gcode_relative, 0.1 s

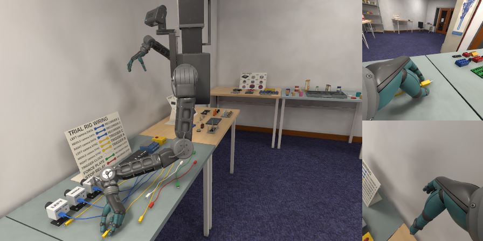R 399 -352 552, 0 0 -100, 100 0 0, 96, tips 15 -12 123, 21 106 124, 4 106 125, -13 107 122. L 362 616 14, 29 57 -77, 87 -49 -3, 13, tips 16 -27 124, 15 -67 126, 7 -43 74, -10 -40 66. Base. Camera 24 1303 681, 4 -95 -30, -100 -3 -4

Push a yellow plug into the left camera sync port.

T2 G91 G1 X0.2 Y0.1 Z-0.4 A0.0 B-0.1 C0.2 S13.8
